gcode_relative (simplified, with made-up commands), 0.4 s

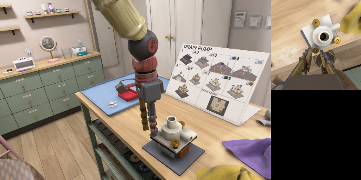R 523 -22 101, 1 0 -100, -39 -92 0, 31. Camera 209 -385 466, 54 73 -42, 77 -63 -11

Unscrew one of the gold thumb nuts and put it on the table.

G91 G1 X7.0 Y5.0 Z-0.1 A0.3 B0.4 C-49.6 S17.5
